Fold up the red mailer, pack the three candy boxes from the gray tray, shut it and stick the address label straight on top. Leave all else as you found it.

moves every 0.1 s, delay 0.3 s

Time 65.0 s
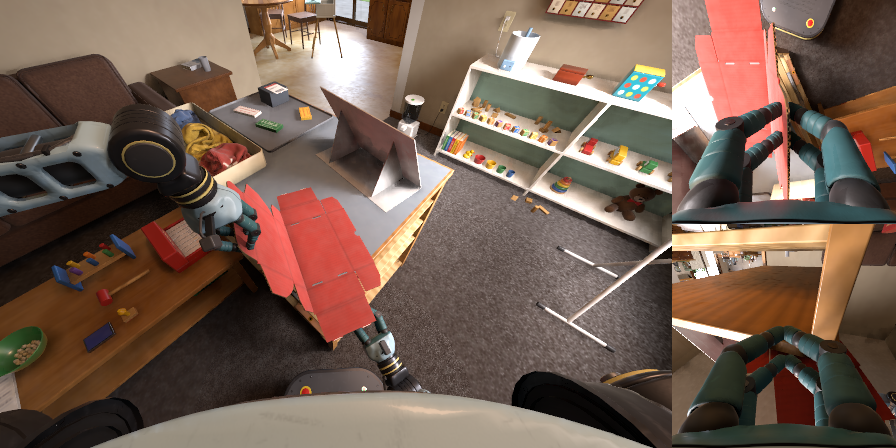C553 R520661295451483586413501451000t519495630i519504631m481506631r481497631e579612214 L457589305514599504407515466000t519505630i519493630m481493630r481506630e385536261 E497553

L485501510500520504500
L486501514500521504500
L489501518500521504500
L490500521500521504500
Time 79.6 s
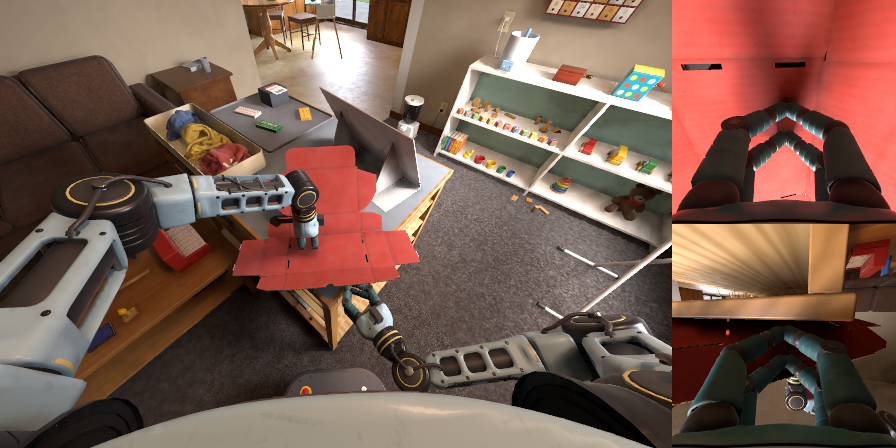C553 R512637301451526583414500449000t519495630i519504631m481506631r481497631e607594261 L481640338498600502492498600000t519507630i519498629m481497629r481506630e425558295 E497553

R487496519487500493500
R488498519487500493500 Lm500528479
R491500520488500493500
R494499521489500493500 Li500530478
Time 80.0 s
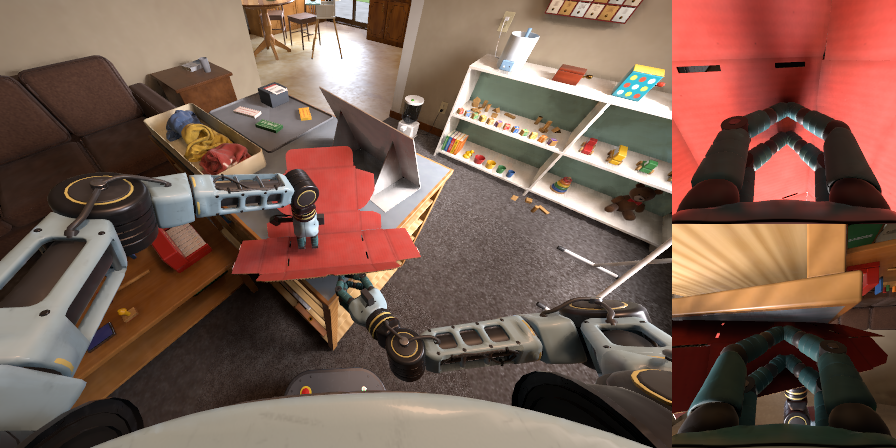C553 R508634306454542578414500449000t519495630i519504631m481506631r481497630e606591267 L481640338498600502492498600000t519508630i519499629m481499628r481508631e425557295 E497553

R496500521489500493500r500532475
R496501521490500493500 Lm500527480
R496502520488501493500
R496503519487501492500r500531476
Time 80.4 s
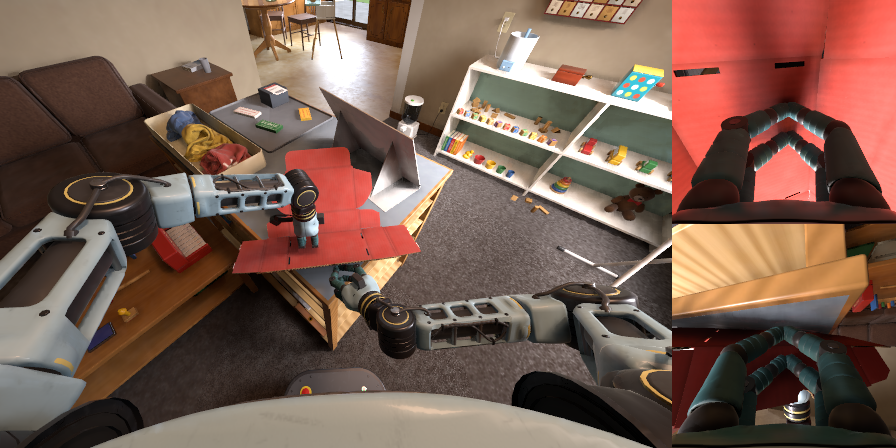C552 R506634310457556571414499449000t519495630i519504631m481507631r481498630e603590273 L481640339499600503492497600000t519508630i519499628m481500628r481509631e425557296 E497553

R498503516486501492500
R499503511486501492500 Li500533476
R500503507488501493500 Lm500528479
R500504506489501494500
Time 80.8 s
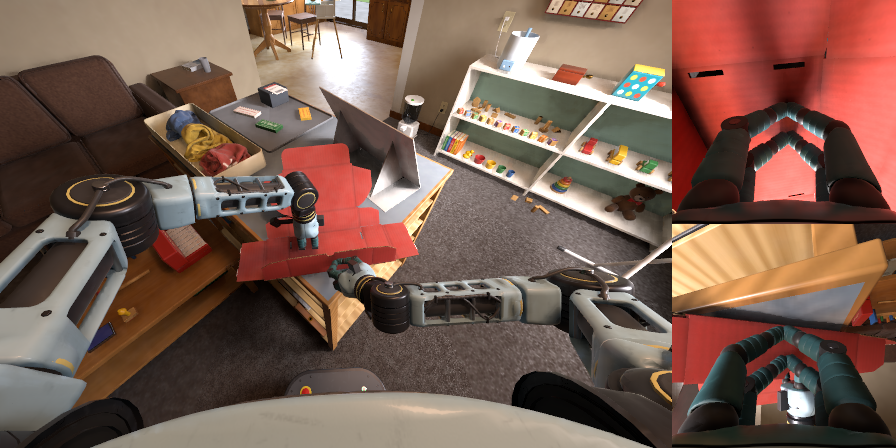C553 R505633314462567563414499449000t519495630i519504631m481507631r481498630e601587277 L481642338499600502492498600000t519507630i519497630m481499628r481508630e425558295 E497553

R500504505492501495500
R500503504494501496500 Li500532475
hold
hold
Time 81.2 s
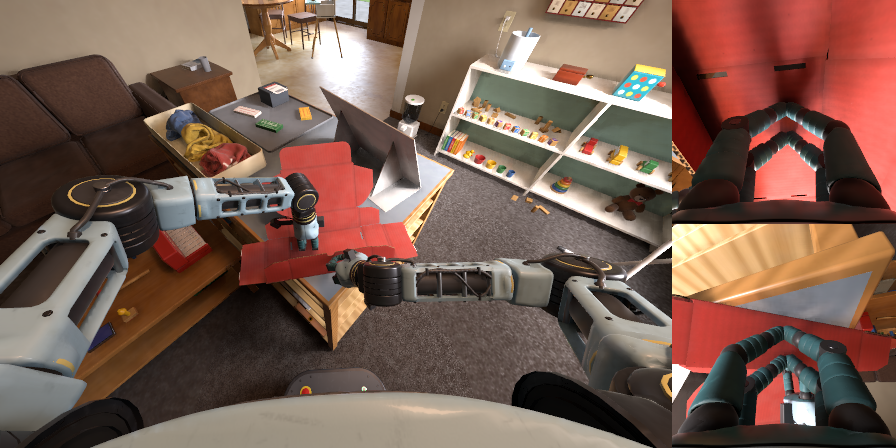C553 R505634316467578553414499449000t519495630i519504631m481507631r481498630e598584282 L481642337499600502492498600000t519507630i519497630m481499628r481508630e425558294 E497553

hold
hold
R499503505498502499500 L499507498498500501500
R498502509497503498500 L499507498497500500500
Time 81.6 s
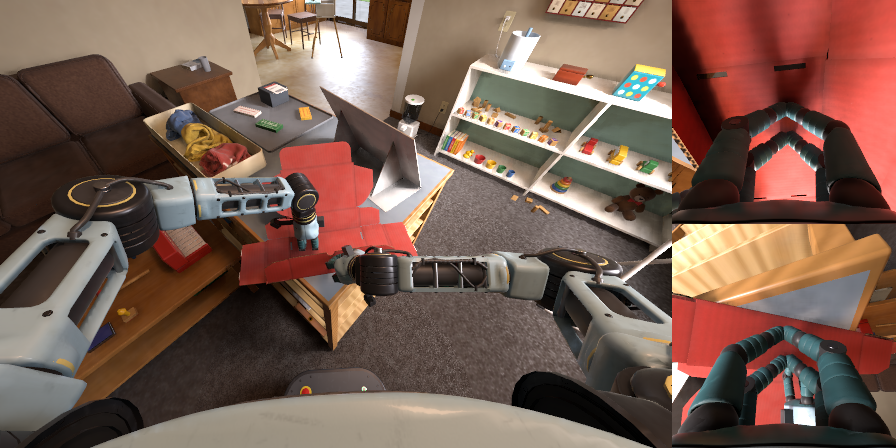C553 R505634317470582549414499449000t519495630i519504631m481507631r481498630e597584283 L481642337499600502492498600000t519507630i519497630m481499628r481508630e425558294 E497553

R499503511495505497500e490495511 L499507498495500500500
R500503512493505496500 L499507498494500500500
R502504511491506495500 L499507498493500500500
R502505510490506495500 L499507498493501499500
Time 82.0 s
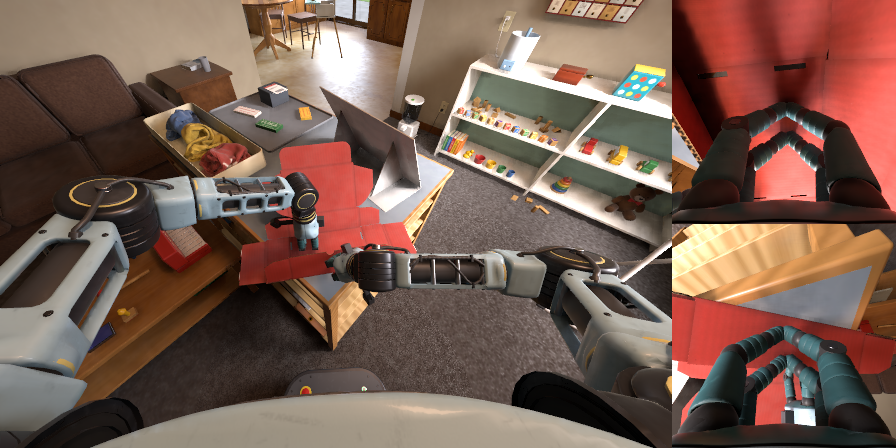C553 R505634318471583548413499450000t519495630i519504631m481507631r481498630e596584284 L481642337499600501492499600000t519507630i519497630m481499628r481508630e425559294 E497553

R504505509490506495500 L499507498493501499500
R504505507490505495500 L499508498493501500500
R505505507491506495500 L499508498493500500500
R504506507491506495500 L499508497493500500500i500533475
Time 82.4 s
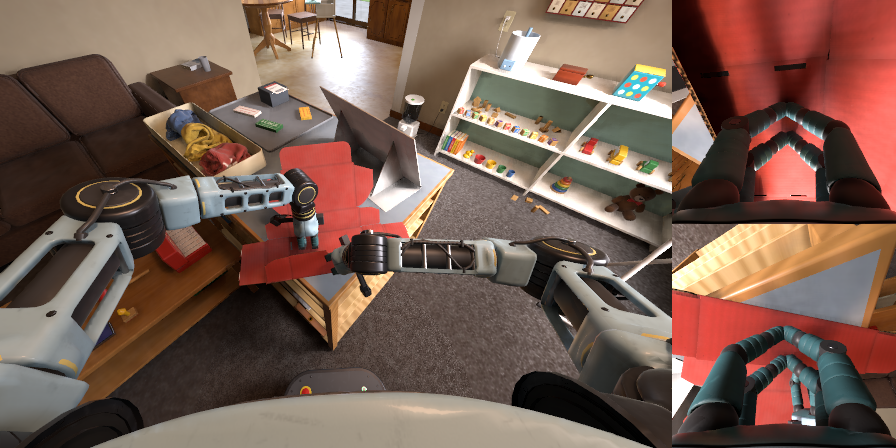C553 R505634321478589541411498455000t519495630i519504631m481507631r481498630e593582287 L481642337501600495492506600000t519507630i519497630m481499628r481508630e427560294 E497553

R504506507492506496500 L499508497494500500500
R504507507493505497500 L499508497495500500500
Rm500464474 L499508497496500500500
R504507506
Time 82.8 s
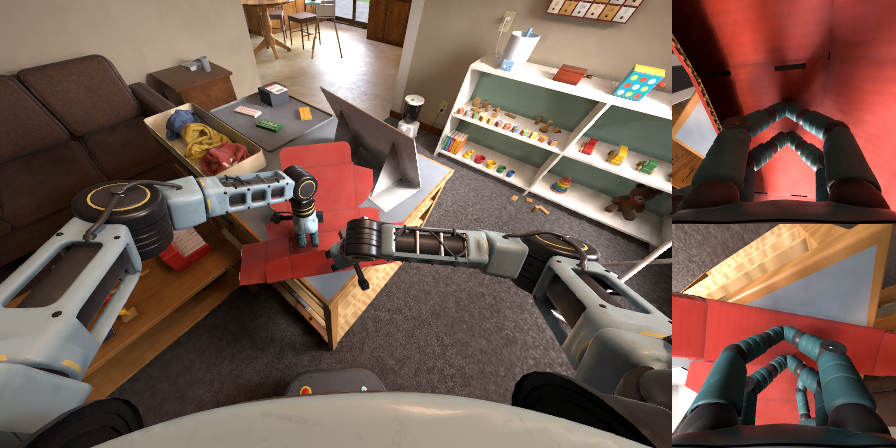C553 R506634322484593532409498459000t519495630i519504631m481508631r481498630e590581290 L481642338502599488492512599000t519507630i519497630m481499628r481508630e429561295 E497553

R504507505499503498500
hold
hold
hold
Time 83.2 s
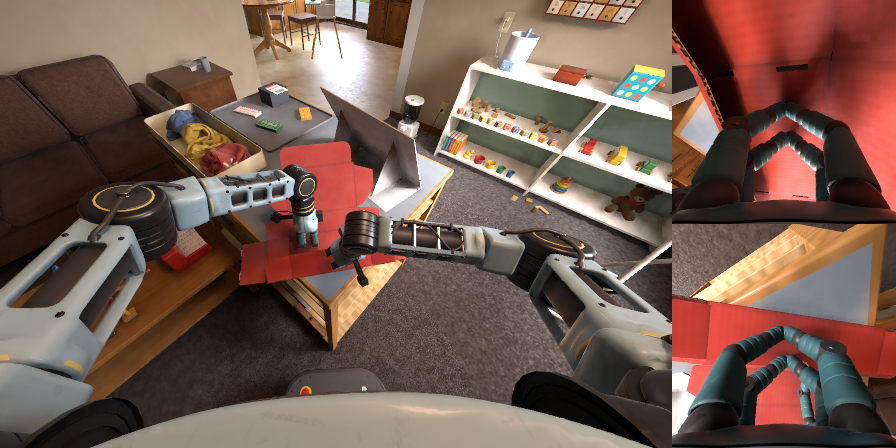C553 R507634322485595529408498461000t519495630i519504631m481508631r481498630e589581291 L481642338502599485492515599000t519506630i519497630m481499628r481508630e430562296 E497553

L500508498t500478487
R503505501498502499500
R504503499497503498500
R506499496495505498500
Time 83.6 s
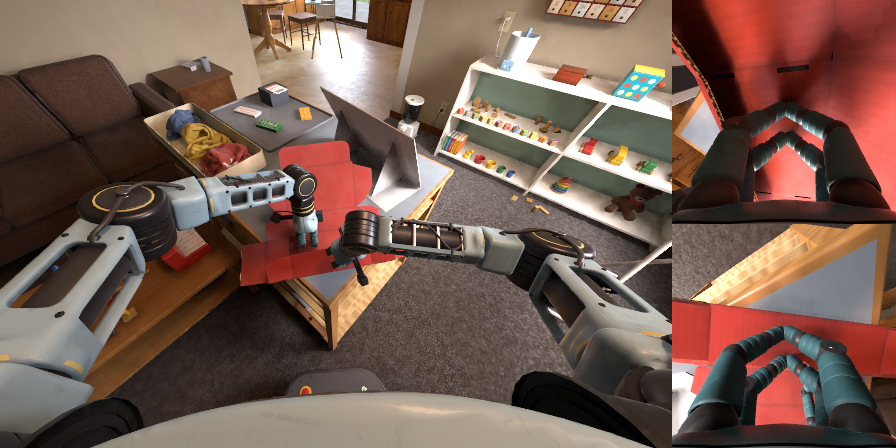C553 R507634323486595529407498462000t519495630i519504631m481507631r481498630e589581291 L481642337502599485492515599000t519506629i519497630m481498628r481508630e430562295 E497553

R508495492494507497500
R509492489492508497500
R509491487491508496500
R509492486490508496500
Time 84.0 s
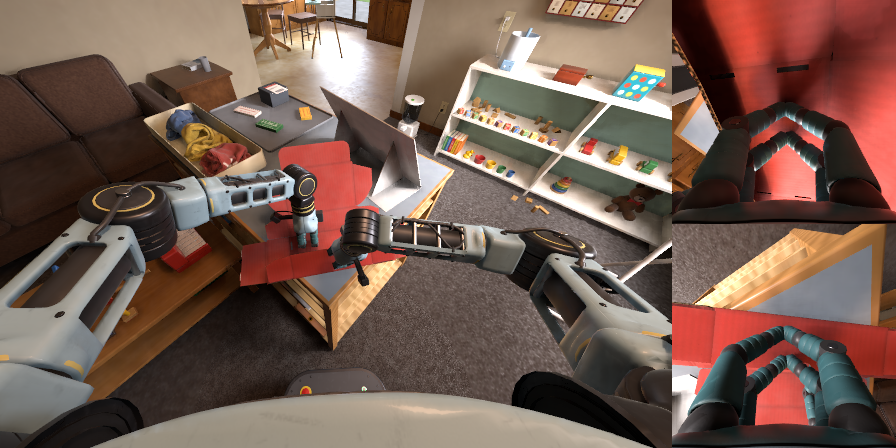C553 R508633322488596526407498465000t519495630i519504631m481507631r481498630e589581291 L481642337502599485492515599000t519506629i519497630m481498628r481507630e430562295 E497553

R509492486490508496500
R508489487490507497500
R508486489490506497500
R506484491490505497500
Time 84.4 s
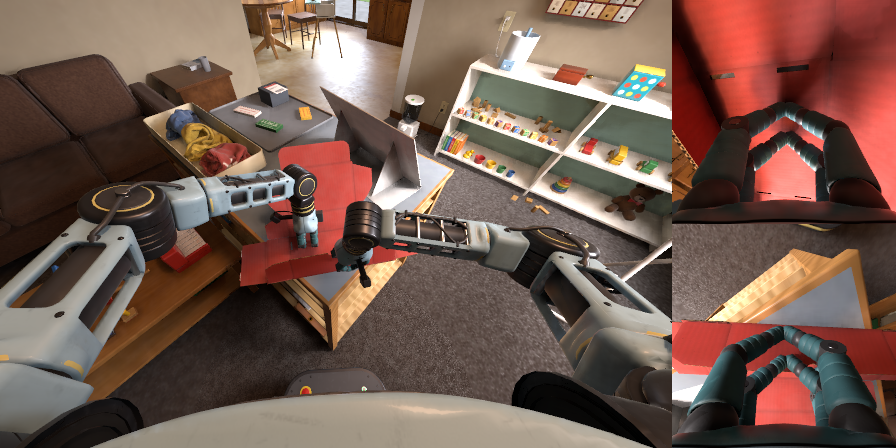C553 R511630317493598518404498472000t519495630i519504631m481507631r481498630e589580291 L481642337502599485492515599000t519506629i519497630m481498628r481507630e430562295 E497553

R505484494491504498500
R503488497493503498500
R502494499
hold
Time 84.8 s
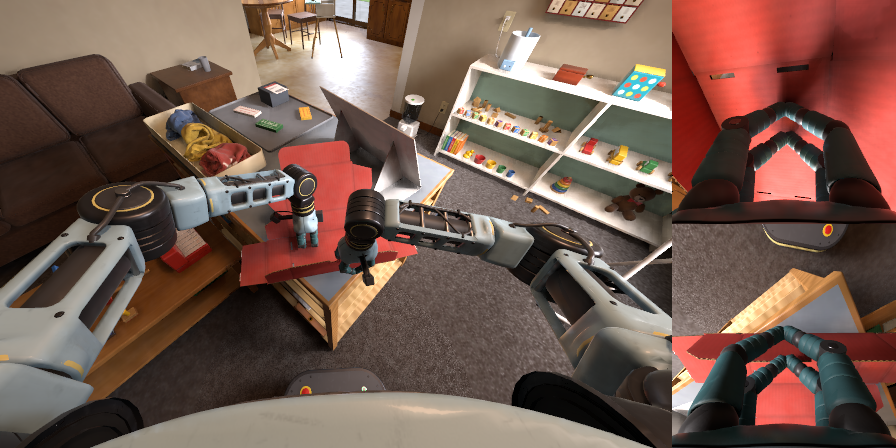C553 R514625312496600508402498478000t519495630i519504631m481507631r481498630e589579292 L481642337502599485492515599000t519506629i519497630m481498628r481507630e430562295 E497553

hold
hold
hold
hold
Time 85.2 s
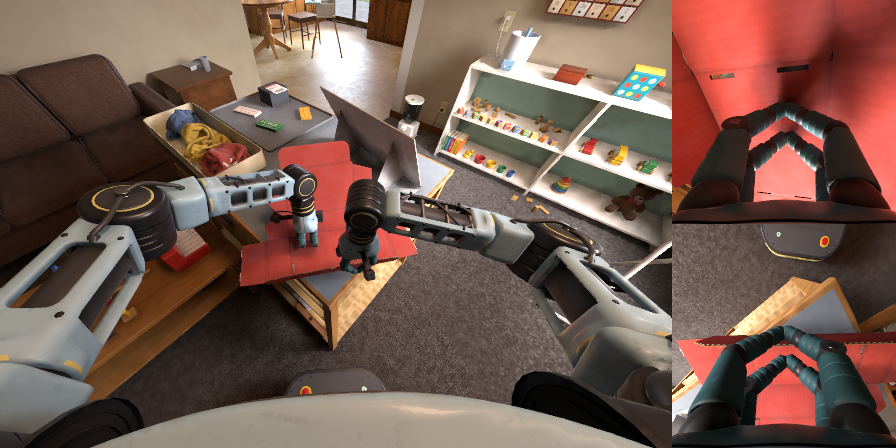C553 R514622312498600503402498480000t519495630i519504631m481507631r481498630e588578292 L481642337502599485492515599000t519506629i519497630m481498628r481507630e430562295 E497553

R500502501
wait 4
Le501512497
Le499525493
Le499536490
L500508498e501541487
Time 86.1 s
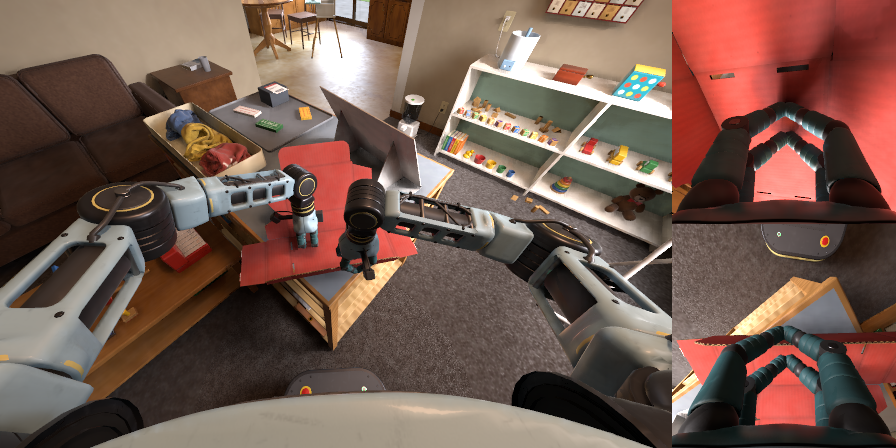C553 R514622312498600503402499480000t519495630i519504631m481507631r481498630e588578292 L481642337502599485492515599000t519506629i519497630m481498628r481507630e430562295 E497553

Le505541486
R500501500 Le509540484
Le513539484
Le517538483
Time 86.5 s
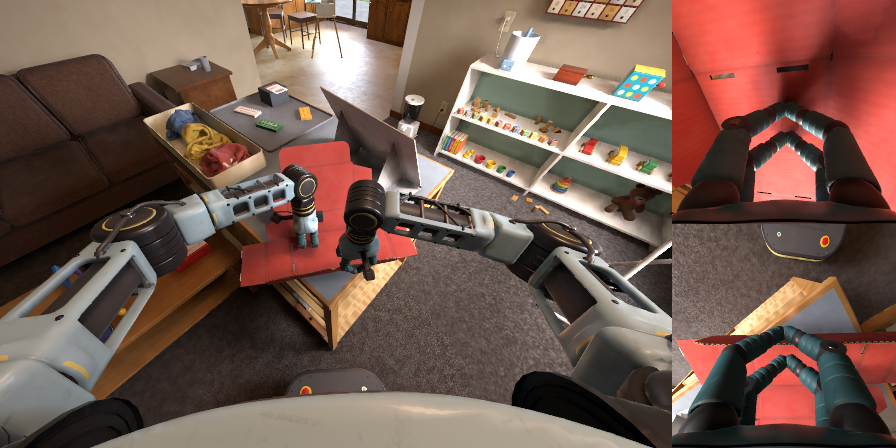C553 R514623312498600503402499480000t519495630i519504631m481507631r481498630e589578292 L481642337502599485492515599000t519506629i519497630m481498628r481507630e429571292 E497553

R500501500t500523486i500466474m500465475 L500507498e520534483
R500498504t500511493i500479485m500478486r500519487 L500500498
R499494509t500481503i500513501m500511501r500485502 L499491498
R498490516499499500500t500458501i500538501m500536501r500458502 L497480498500500498500
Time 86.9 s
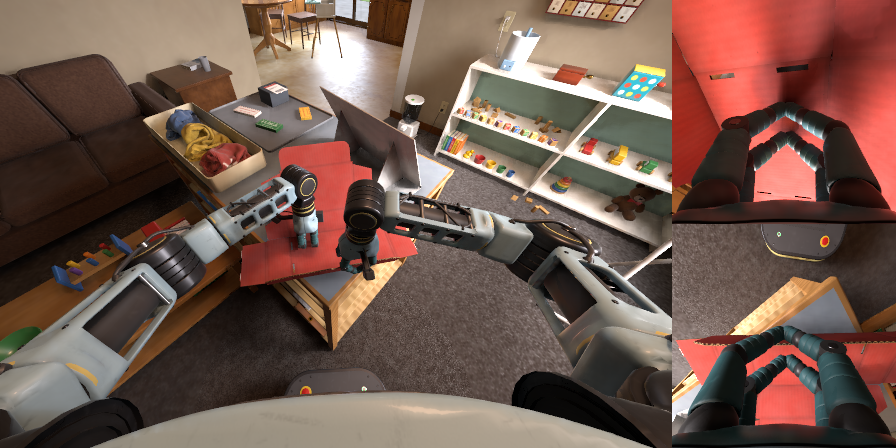C553 R514623312498600503402499480000t519495630i519504631m481507631r481498630e588578292 L481642337502599485493515599000t519506629i519497630m481498628r481507630e432583287 E497553

R497487522498499500500t500460502i500545501m500538502r500459503 L494471497502500494500
R496489526498499500500t500472498i500536499m500534499r500464499 L484470495503500489500
R496493529498499499500 L474474493504500485500
R495499532t500495499 L463479491504500482500
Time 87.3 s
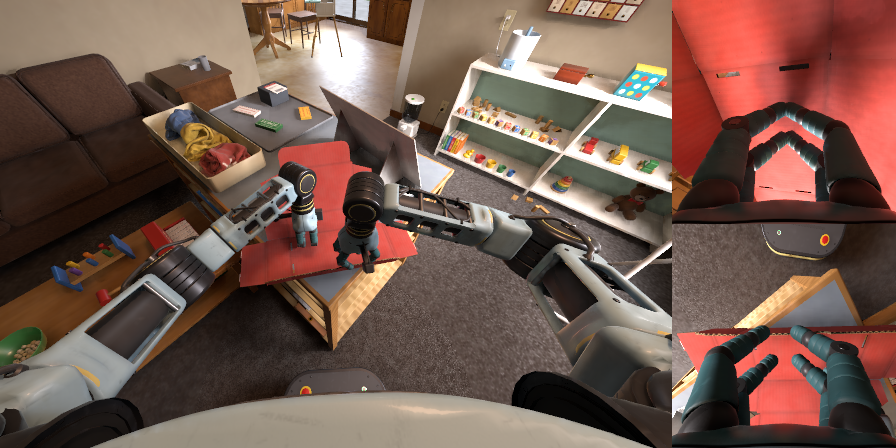C553 R514620315498600502402498480039t519468633i519524633m481525633r481476633e587577292 L481638336503599484492516598000t519506629i519497630m481499628r481508631e434588283 E497553

R493504534 L456483490504500481500
R493508532 L453488490504500481500
R494511527 L454494491504499481500
R496513519 L457499491504499482500
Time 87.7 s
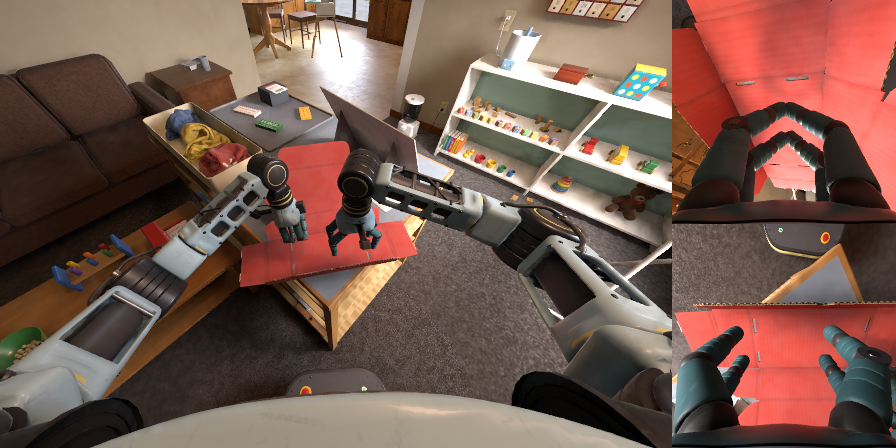C553 R512618325499600499402499479084t519450631i519550631m481549631r481450631e583574295 L473630334519598490494512599000t519506629i519497630m481499628r481508631e423590279 E497553

R497516511 L460504492505500482500
R498522505 L461508492505500482500
R499527502 L461512492505500481500
R500533501 L460516492505499481500
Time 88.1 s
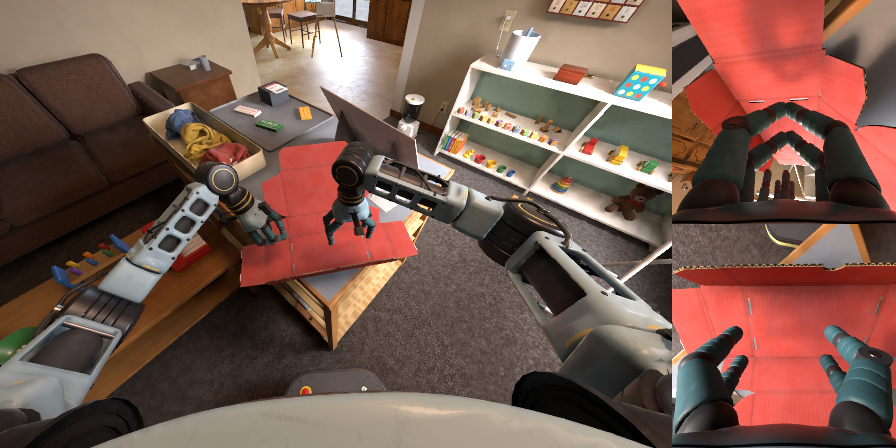C553 R511621334499600499402499479085t519449631i519550631m481550631r481449631e578573297 L459627331540592495496507600000t519506629i519497630m481499628r481508631e408592267 E497553

R500537501 L461520493505499482500
R500535501 L466520494504499485500
R500530500 L475517495503499488500
R501519500 L485511496
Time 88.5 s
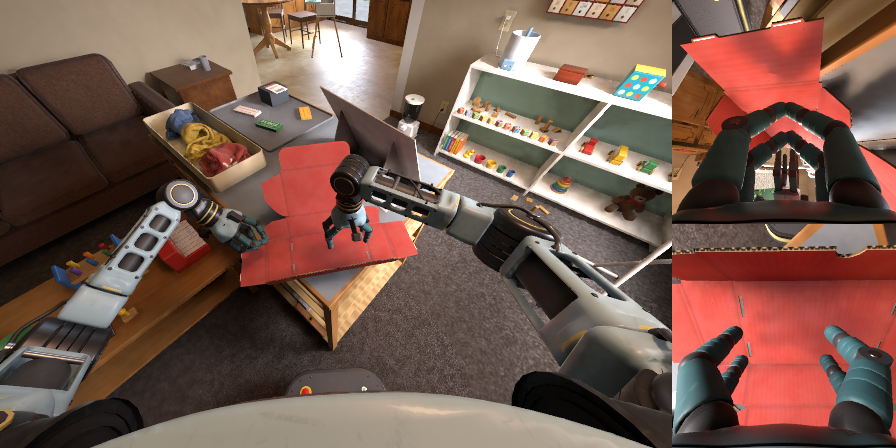C553 R510630335499600499402499479085t519449631i519550631m481550631r481449631e576576297 L447631329559581500497502600000t519506629i519497630m481499628r481508631e400593256 E497553

R501510499 L494506497
hold
hold
R501501499
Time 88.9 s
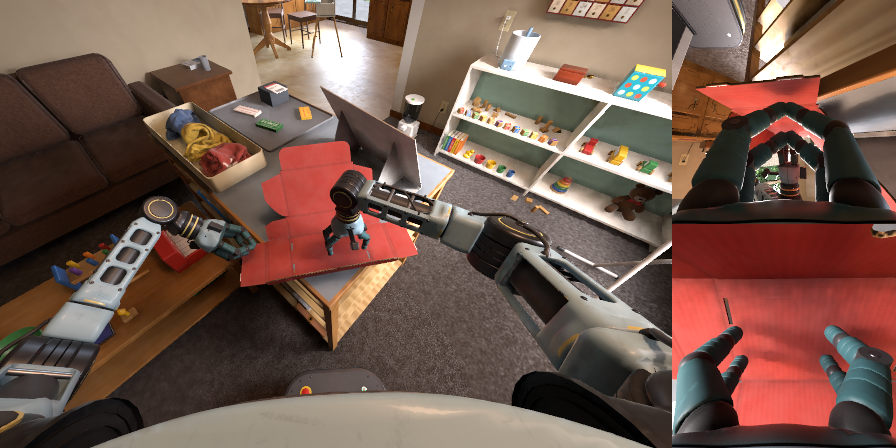C553 R510639336499600499402499479085t519449631i519550631m481550631r481449631e575580295 L439636328569572503496499600000t519506629i519497630m481499628r481508631e398595250 E497553

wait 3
R501500498
hold
hold
R501500499
hold
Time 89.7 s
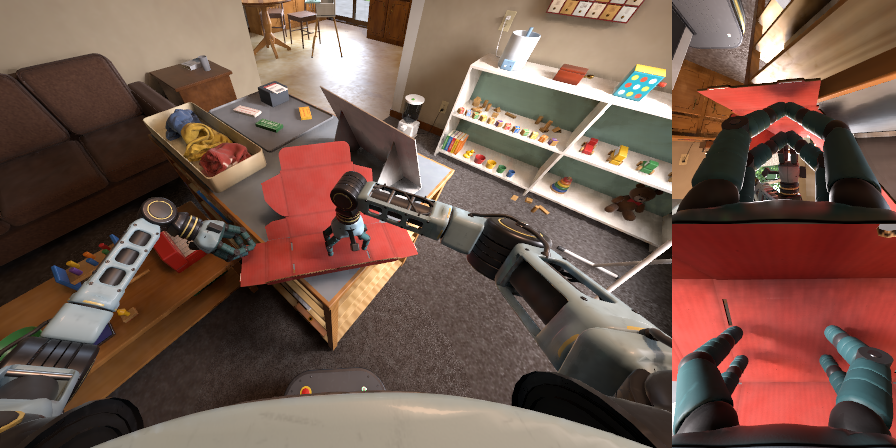C553 R510639336499600500402499479085t519449631i519550631m481550631r481449631e575580295 L439636328569572503496499600000t519506629i519497630m481499628r481508631e398595250 E497553

hold
Lt500482490i500528482m500524484r500471481
Lt500504502i500506497m500502500r500492497
Lt500544506i500458507m500455508r500539506
Lt500572495i500420491m500421495r500570494
Lt500572484i500415482m500420486r500575487
Lt500546479m500446480r500551482
Lt500521485i500472481m500473483r500529482
